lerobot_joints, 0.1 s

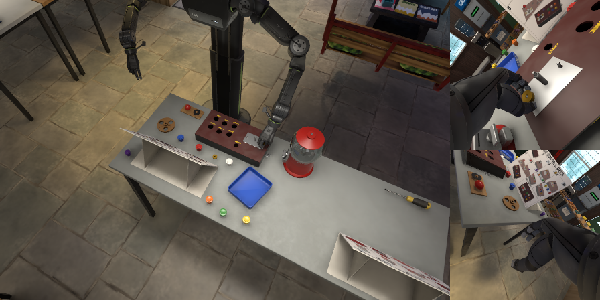R joints -12 63 -12 115 66 -45 -18, 396 -298 953, 0 0 -100, 76 65 0, 50, tips 13 8 104, 20 71 106, 5 71 105, -8 34 56, -18 33 50. L joints 17 73 -54 75 101 -16 -28, 437 507 874, 0 1 -100, -99 15 0, 24, tips 16 -22 104, 21 -57 105, 5 -59 105, -8 -34 48, -18 -35 43. Torso joints 880. Base. Camera 1252 720 2090, -47 -25 -84, -48 88 0
{"right_j1.pos": -12.4, "right_j2.pos": 63.2, "right_j3.pos": -11.7, "right_j4.pos": 115.0, "right_j5.pos": 66.0, "right_j6.pos": -44.8, "right_j7.pos": -17.6, "right_grip.pos": 62, "right_thumb_x.pos": 12.6, "right_thumb_y.pos": 8.3, "right_thumb_z.pos": 104.1, "right_index_x.pos": 19.9, "right_index_y.pos": 70.5, "right_index_z.pos": 105.6, "right_middle_x.pos": 5.2, "right_middle_y.pos": 70.5, "right_middle_z.pos": 105.1, "right_ring_x.pos": -8.0, "right_ring_y.pos": 34.0, "right_ring_z.pos": 55.6, "right_little_x.pos": -18.0, "right_little_y.pos": 32.9, "right_little_z.pos": 50.0, "left_j1.pos": 17.0, "left_j2.pos": 72.7, "left_j3.pos": -54.1, "left_j4.pos": 74.6, "left_j5.pos": 101.3, "left_j6.pos": -15.9, "left_j7.pos": -28.3, "left_grip.pos": 29, "left_thumb_x.pos": 15.7, "left_thumb_y.pos": -21.9, "left_thumb_z.pos": 104.3, "left_index_x.pos": 20.9, "left_index_y.pos": -57.4, "left_index_z.pos": 105.1, "left_middle_x.pos": 4.8, "left_middle_y.pos": -58.9, "left_middle_z.pos": 104.7, "left_ring_x.pos": -8.3, "left_ring_y.pos": -34.3, "left_ring_z.pos": 47.8, "left_little_x.pos": -18.3, "left_little_y.pos": -34.6, "left_little_z.pos": 43.4, "t1.pos": 880.1, "forward.pos": 0.0, "left.pos": 0.0, "turn_left.pos": 0.0}

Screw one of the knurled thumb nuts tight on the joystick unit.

{"right_j1.pos": -12.5, "right_j2.pos": 63.2, "right_j3.pos": -11.6, "right_j4.pos": 115.1, "right_j5.pos": 65.9, "right_j6.pos": -44.8, "right_j7.pos": -17.6, "right_grip.pos": 62, "right_thumb_x.pos": 12.6, "right_thumb_y.pos": 7.4, "right_thumb_z.pos": 104.9, "right_index_x.pos": 19.8, "right_index_y.pos": 70.7, "right_index_z.pos": 105.6, "right_middle_x.pos": 5.2, "right_middle_y.pos": 70.3, "right_middle_z.pos": 104.9, "right_ring_x.pos": -8.0, "right_ring_y.pos": 34.0, "right_ring_z.pos": 55.7, "right_little_x.pos": -17.8, "right_little_y.pos": 32.9, "right_little_z.pos": 50.1, "left_j1.pos": 14.0, "left_j2.pos": 73.8, "left_j3.pos": -52.9, "left_j4.pos": 80.5, "left_j5.pos": 55.7, "left_j6.pos": -14.1, "left_j7.pos": 27.9, "left_grip.pos": 30, "left_thumb_x.pos": 15.8, "left_thumb_y.pos": -21.9, "left_thumb_z.pos": 103.4, "left_index_x.pos": 20.0, "left_index_y.pos": -59.2, "left_index_z.pos": 105.1, "left_middle_x.pos": 4.8, "left_middle_y.pos": -58.7, "left_middle_z.pos": 104.7, "left_ring_x.pos": -8.5, "left_ring_y.pos": -34.7, "left_ring_z.pos": 47.4, "left_little_x.pos": -18.0, "left_little_y.pos": -34.6, "left_little_z.pos": 43.3, "t1.pos": 880.0, "forward.pos": 0.0, "left.pos": 0.0, "turn_left.pos": 0.0}
